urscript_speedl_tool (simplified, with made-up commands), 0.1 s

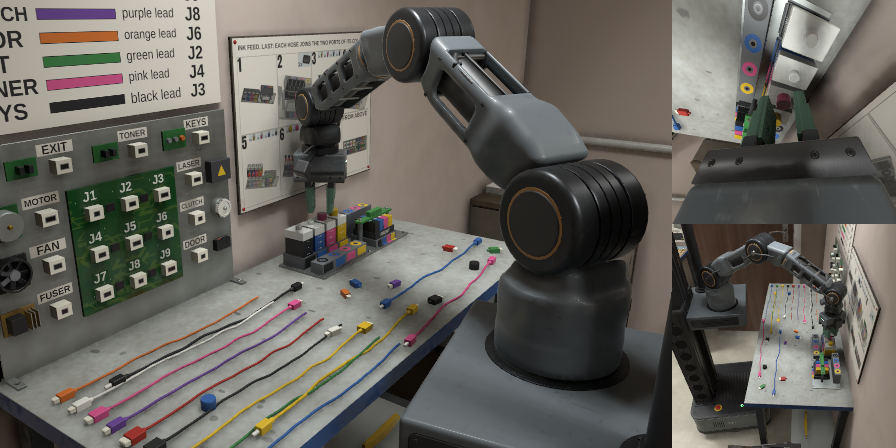R -30 345 1155, 0 100 0, -99 0 10, 25. Base. Camera 1301, 0 32 95, 100 0 0

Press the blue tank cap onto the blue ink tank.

speedl(in_tool([0.243, 0.025, -0.030, 0.00, 0.00, 0.00]), a=5)
rq_move(187)
set_base([0.000, 0.000, 0.00])
